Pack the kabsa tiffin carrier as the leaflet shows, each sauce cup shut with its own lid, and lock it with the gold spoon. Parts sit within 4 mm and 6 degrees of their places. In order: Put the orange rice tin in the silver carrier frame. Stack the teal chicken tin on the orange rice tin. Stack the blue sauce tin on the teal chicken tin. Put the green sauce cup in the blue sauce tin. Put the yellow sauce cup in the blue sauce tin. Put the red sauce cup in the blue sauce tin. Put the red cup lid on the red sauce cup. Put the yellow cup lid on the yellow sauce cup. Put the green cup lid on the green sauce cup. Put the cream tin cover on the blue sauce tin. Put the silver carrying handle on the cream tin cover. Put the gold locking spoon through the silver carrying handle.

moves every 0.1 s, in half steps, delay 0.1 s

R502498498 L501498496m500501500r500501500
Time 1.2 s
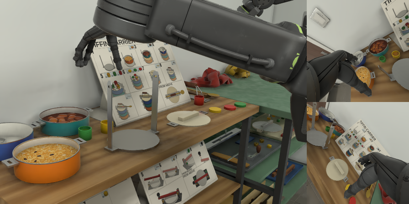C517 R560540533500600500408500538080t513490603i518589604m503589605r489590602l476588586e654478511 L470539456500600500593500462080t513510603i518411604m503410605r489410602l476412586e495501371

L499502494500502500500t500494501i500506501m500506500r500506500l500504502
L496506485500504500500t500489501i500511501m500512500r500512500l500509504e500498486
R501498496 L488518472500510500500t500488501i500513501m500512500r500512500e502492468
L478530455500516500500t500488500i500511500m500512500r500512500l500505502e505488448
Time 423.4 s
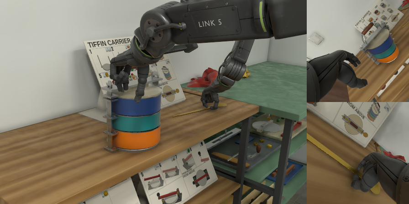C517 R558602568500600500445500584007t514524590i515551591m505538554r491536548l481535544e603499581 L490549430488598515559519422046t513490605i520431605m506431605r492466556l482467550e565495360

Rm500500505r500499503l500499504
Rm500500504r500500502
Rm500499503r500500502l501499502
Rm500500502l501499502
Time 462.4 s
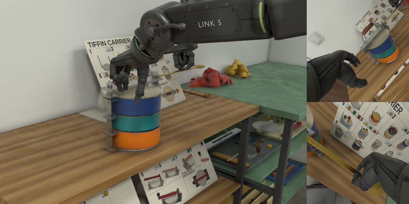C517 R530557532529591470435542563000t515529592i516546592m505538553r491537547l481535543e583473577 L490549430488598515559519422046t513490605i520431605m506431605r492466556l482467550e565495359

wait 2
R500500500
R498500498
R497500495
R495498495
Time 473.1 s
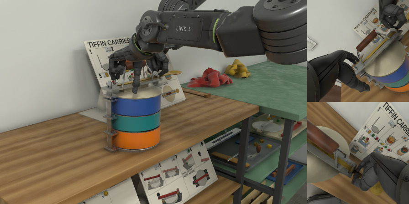C517 R507557506524594475433535566000t515529592i516546592m505538553r491537547l481535543e563477550 L484552464485597516566522429070t512502605i520419605m506420605r492466556l482467550e554507383

L504508501
L504508503
L504510503
L506510503
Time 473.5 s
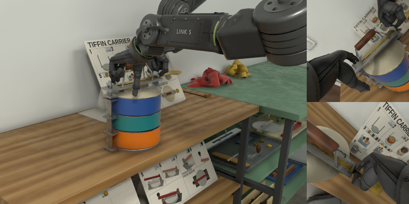C517 R507557506524594475433535566000t515529592i516546592m505538553r491537547l481535543e563477550 L484554464484597516566522429070t512502605i520419605m506420605r492466556l482467550e555508383

L504508503
L504506501
hold
hold
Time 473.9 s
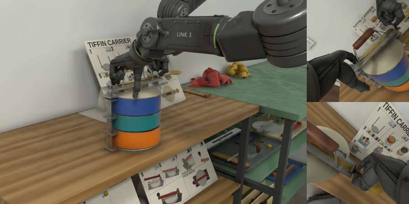C517 R507557506524594475433535566000t515529592i516546592m505538553r491537547l481535543e563477550 L485556464484597516566522428070t512502605i520419605m506420605r492466556l482467550e555509383

L502500500
hold
hold
Rt502515488
hold
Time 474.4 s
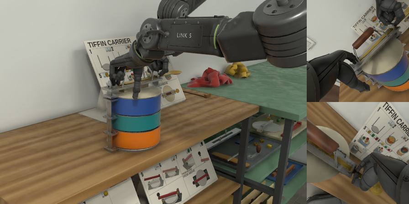C517 R507557506524594475433535566000t515529592i516546592m505538553r491537547l481535543e563477550 L484556464484597516566523429070t512502605i520419605m506420605r492466556l482467550e555509384

hold
Rt501508495i501495498
Rt500500501i500499500
Rt500499500i500501500
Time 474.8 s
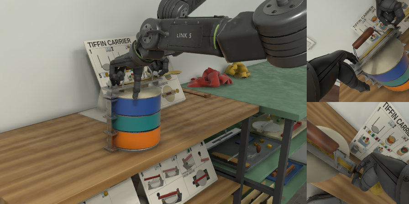C517 R507557506524594475433535566001t515529591i516546593m505538553r491537547l481535543e563477550 L484556464484597516566523429070t512502605i520419605m506420605r492466556l482467550e555509384

Rt500499500i500502500
Rt500498499i500502499
Rt500497500i499503500
Rt500497500i499506500m500499504r500498502l501498502
Rt499499500i499505500m500500505r500499503l500499502
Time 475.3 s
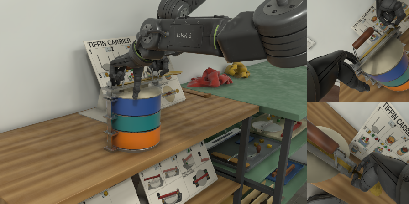C517 R507557506524594475433535566004t515526591i515548592m505538553r491537547l481535543e563477550 L484556464484597516566523429070t512502605i520419605m506420605r492466556l482467550e555509384

Ri500503499m500500505r500498505l501498505
Rt499501499m500500505r500499503l500500503
Rt500501499m500499504r500500502
Rm500499504r500500502l500500501
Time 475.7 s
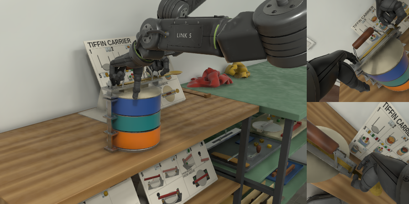C517 R507557506524594475433535566008t515525591i515553592m505537558r491535551l482533546e563477550 L484556464484597516566523429070t512502605i520419605m506420605r492466556l482467550e555509384

Rl500500501
Rl500500501
Rr500500502l500500501
Rl501499502
hold
R502498502
R504494503502498502500
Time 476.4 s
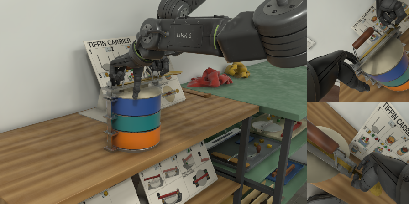C517 R507557506524594475433535566006t515526590i515553592m505536562r492534555l482533550e563477550 L484556464484597516566523429070t512502605i520419605m506420605r492466556l482467550e555509384

R505488505502496502500
R507480505504494503500e499482506
R511476508506492503500 Le494496499
R514474512505490505500
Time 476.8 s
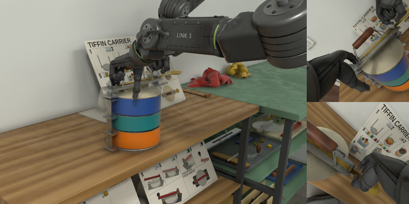C517 R508555506524594477431533565006t515526590i515553592m505536562r492534555l482532550e563476551 L485556464484597516566523429070t512502605i520419605m506420605r492466556l482467550e555509384

R518480519507492507500
R521488523507496507500
R525496526509498509500
R529498526507500509500
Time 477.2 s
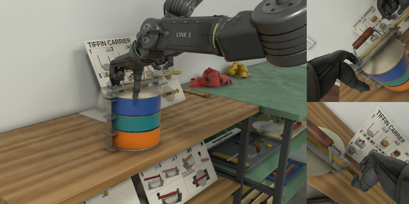C517 R510553509521596482428528563006t515526590i515553592m505536562r492534555l482532550e565472554 L484556464484597516566523429070t512502605i520419605m506420605r492466556l482467550e554508383

R529500526507500509500
R529500526507500507500
R527500526509500507500
R527498526509500509500
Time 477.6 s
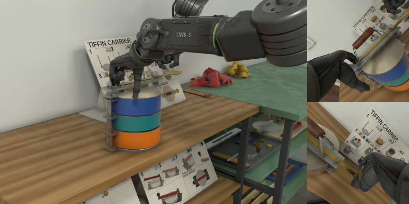C517 R514553513516598485426522564006t515526590i515553592m505536562r492534555l482532550e567471559 L484556464484597516566523429070t512502605i520419605m506420605r492466556l482467550e554508383

R527498526509500509500
R531498527509500509500
R530498529507500509500
R530498529507500509500
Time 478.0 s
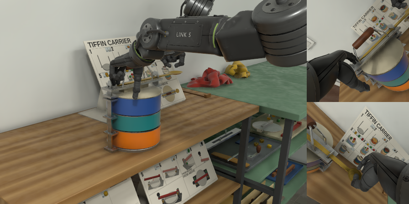C517 R519553518511599491425514565006t515526590i515553592m505536562r492534555l482532550e570471562 L484556464484597516566523429070t512502605i520419605m506420605r492466556l482467550e554508383

R528500530507500509500e514492518
R528500528509500507500
R527502526509500507500
R527504522509500507500
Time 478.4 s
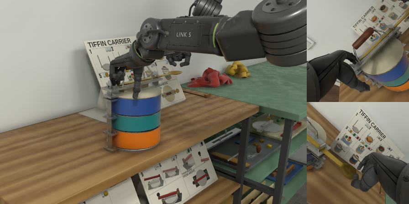C517 R523553524505600496425507565006t515526590i515553592m505536562r492534555l482532550e573469566 L485556464484597516566522429070t512502605i520419605m506420605r492466556l482467550e554508383

R522510519507500507500
R518516515505500507500
R511520510
R507522505
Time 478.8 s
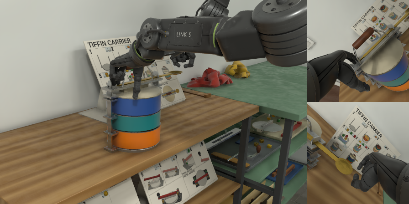C517 R526555527501600499425501566006t515526590i515553592m505536562r492534555l482532550e574470568 L485556464484597516566522429070t512502605i520419605m506420605r492466556l482467550e554508383

R504518503502500502500
R502512500
hold
hold
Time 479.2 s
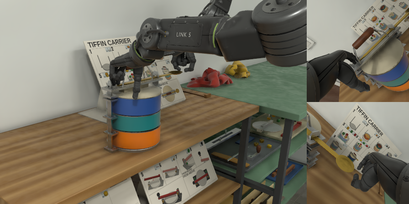C517 R527558527500600500425500566006t515526590i515553592m505536562r492534555l482532550e575473568 L484556464484597516566522429070t512502605i520419605m506420605r492466556l482467550e554508383

hold
R502500498
R502502498 L504498501
R501504496 L504496499
R499504496
R499504496
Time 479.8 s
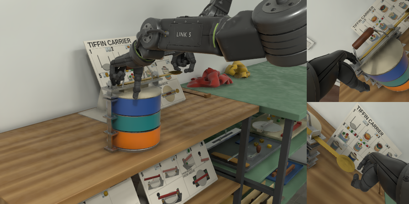C517 R527558527500600500425500566006t515526590i515553592m505536562r492534555l482532550e574473568 L485556464484597516566522429070t512502605i520419605m506420605r492466556l482467550e554508383

R499502496 L504498501
R501502496
R499502496
R499500496
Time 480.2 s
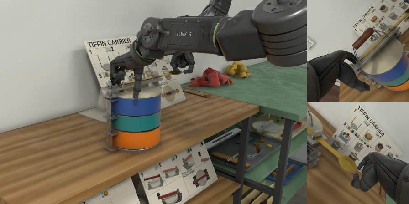C517 R526559526500600500424500566006t515526590i515553592m505536562r492534555l482532550e574474567 L485556464484597516566522429070t512502605i520419605m506420605r492466556l482467550e554508383

R497500494
R497498494
R497498494
R497498494
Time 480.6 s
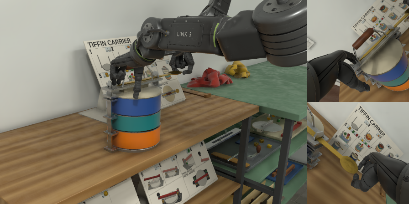C517 R525559525500600500425500566006t515526590i515553592m505536562r492534555l482532550e573474566 L485556464484597516566522429070t512502605i520419605m506420605r492466556l482467550e554508383

R497498492
R497500492
R499498492
R499498494
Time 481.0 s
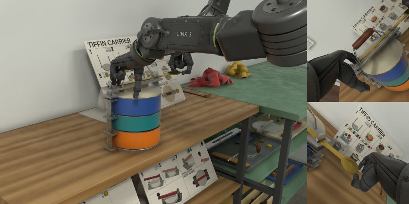C517 R524559524500600500424500566006t515526590i515553592m505536562r492534555l482532550e572474565 L485556464484597516566522429070t512502605i520419605m506420605r492466556l482467550e554508383

R499498496
R498500498
R498498498
hold
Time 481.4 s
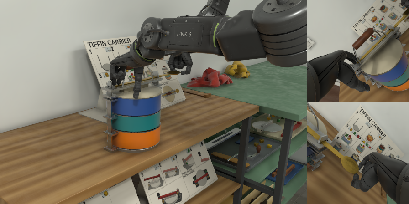C517 R524559523500600500424500566006t515526590i515553592m505536562r492534555l482532550e572475564 L485556464484597516566522429070t512502605i520419605m506420605r492466556l482467550e554508383

hold
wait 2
R502500498
R501500496
R499500494
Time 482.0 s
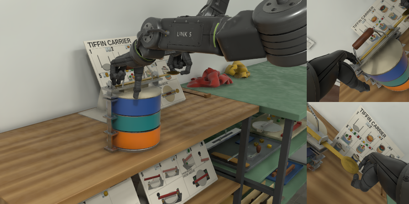C517 R523559523500600500424500566006t515526590i515553592m505536562r492534555l482532550e572475564 L485556464484597516566522429070t512502605i520419605m506420605r492466556l482467550e554508383

R499498494
R497498494
R497498494
R495498495
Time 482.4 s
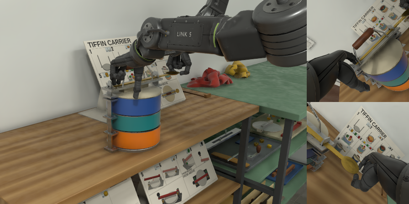C517 R522559522500600500425500566006t515526590i515553592m505536562r492534555l482532550e571475563 L485556464484597516566522429070t512502605i520419605m506420605r492466556l482467550e554508383

R497498495e491496489
R497498495
R497498495
R497500494
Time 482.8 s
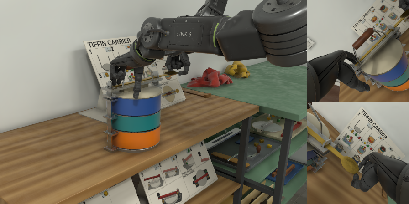C517 R521559521500600500425500566006t515526590i515553592m505536562r492534555l482532550e570474562 L485556464484597516566522429070t512502605i520419605m506420605r492466556l482467550e554508383

R499500494
hold
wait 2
R500498500
hold
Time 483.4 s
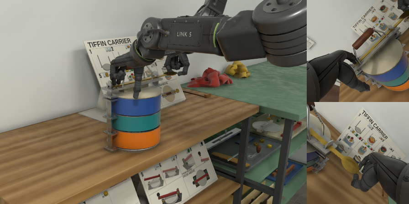C517 R521559520500600500425500566006t515526590i515553592m505536562r492534555l482532550e569475561 L485556464484597516566522429070t512502605i520419605m506420605r492466556l482467550e554508383

R500498498
R500498498
R501498496
hold
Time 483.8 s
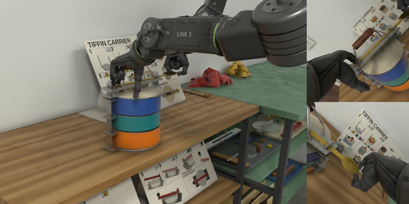C517 R520559520500600500425500566006t515526590i515553592m505536562r492534555l482532550e569475561 L485556464484597516566522429070t512502605i520419605m506420605r492466556l482467550e554508383

R501498496i500499500
R499500496
hold
hold
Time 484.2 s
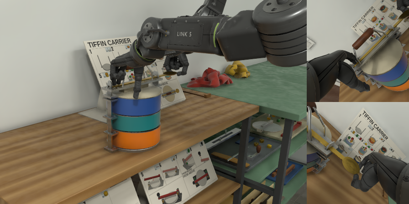C517 R520559520500600500425500566006t515526590i515553592m505536562r492534555l482532550e569475561 L485556464484597516566522429070t512502605i520419605m506420605r492466556l482467550e554508383

Rt500501500
R502498498
hold
hold
Ri500499500
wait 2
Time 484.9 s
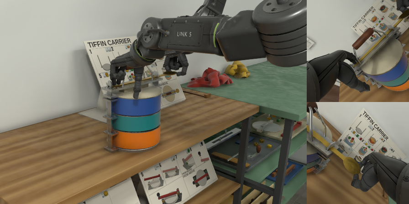C517 R520559519500600500425500566006t514526591i515553592m505536562r492534555l482532550e569475560 L485556464484597516566522429070t512502605i520419605m506420605r492466556l482467550e554508383

R504498503i500499499 L502498500
R506498503 L502496500
R507498505
R507496505
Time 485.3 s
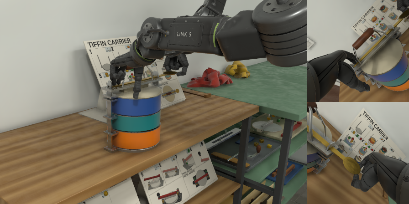C517 R520559520500600500424500566006t514526591i515553591m505536562r492534555l482532550e569475560 L485556464484597516566522429070t512502605i520419605m506420605r492466556l482467550e554508383

R507496505
R506494503
R506494503
R504492501
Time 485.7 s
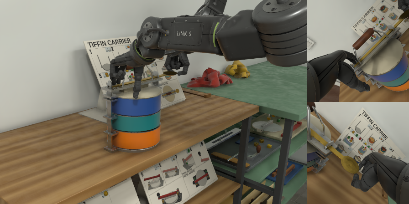C517 R521559520500600500424500566005t514526591i515552591m505536562r492534555l482532550e569475561 L485555464484597516566522429070t512502605i520419605m506420605r492466556l482467550e554508383

R502492500
R502492500i500501500
hold
R502494500
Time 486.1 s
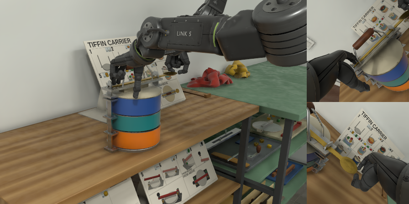C517 R521558520500600500424500566005t514526591i515552591m505536562r492534555l482532550e570474562 L485555464484597516566522429070t512502605i520419605m506420605r492466556l482467550e554508383

R500492500
R498492498t500499500
R499494496
R497498494
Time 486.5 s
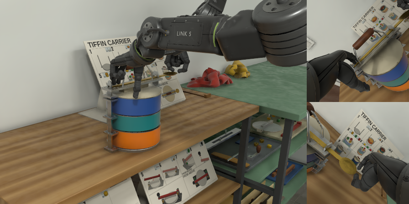C517 R521557520500600500425500566005t514527590i515553591m505536562r492534555l482532550e570474562 L485555464484597516566522429070t512502605i520419605m506420605r492466556l482467550e554508383

R497498494
R499500496
R500502498
hold
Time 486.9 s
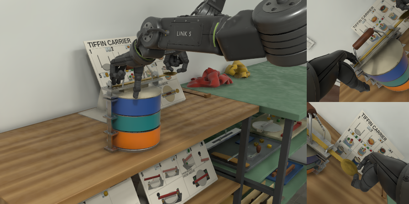C517 R520557519500600500425500566006t514526590i515553591m505536562r492534555l482532550e569474561 L485555464484597516566522429070t512502605i520419605m506420605r492466556l482467550e554508383

R504502501
hold
hold
R502500500i500500501
Lm499500500
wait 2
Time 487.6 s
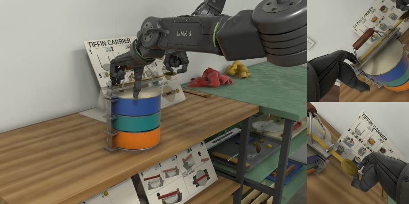C517 R520557519500600500425500566006t514526590i515553591m505536562r492534555l482532550e569474561 L485555464484597516566523429070t512502605i520419605m505419605r492466556l482467550e554508383

R500500498 L502498498
R498500498i499500501 Lm500501500
R499498496
R499498496
R499498496
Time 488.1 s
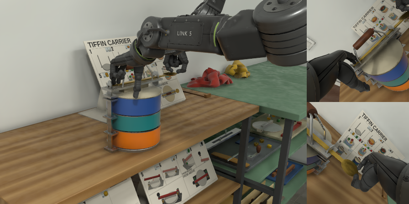C517 R520557519500600500425500566006t514526590i515552592m505536562r492534555l482532550e569474561 L485555464484597516566523429070t512502605i520419605m505419605r492466556l482467550e554508383

R499500496 Lm500501501
hold
hold
hold
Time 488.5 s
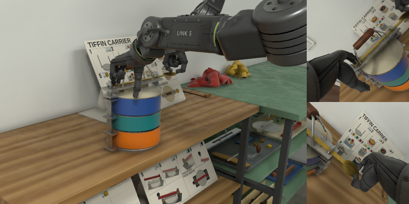C517 R519557518500600500425500566006t514526590i515552592m505536562r492534555l482532550e568474560 L485555464484597516566523429070t512502605i520419605m505419606r492466556l482467550e554508383

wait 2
Re493492491 L502500500
R500500498 Lm501501499
Ri499501500e490482486 L500502498
R502498498
R502498498 Lm500501500
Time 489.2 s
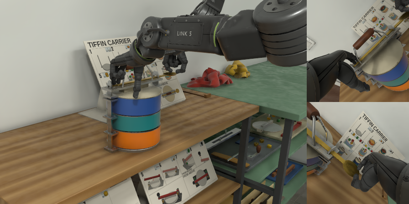C517 R519557518500600500424500566006t514526590i515552592m505536562r492534555l482532550e568473559 L485555464484597516566523429070t512502605i520419605m506420605r492466556l482467550e554508383

R500498498i500501500
R498498498 L500500498
R498498498
L500498498m499499500
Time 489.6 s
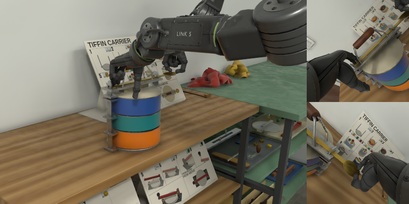C517 R519557518500600500425500566006t514526590i515553592m505536562r492534555l482532550e567471558 L485556463484597516566523429070t512502605i520419605m506420605r492466556l482467550e554508383

R500498498 L500498498
Lm500499500
Ri500499500
hold
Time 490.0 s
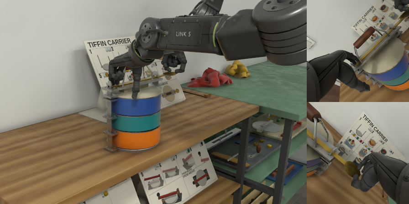C517 R518557517500600500425500566007t514526590i515554592m505536562r492534555l482532550e567471558 L484556463484597516566522429070t512502605i520419605m505420605r492466556l482467550e554508383

hold
L504496501
R504496501 L504494501
R502494500 L502492500
R502490500e497490495 L502488500
R502490502 L502484500
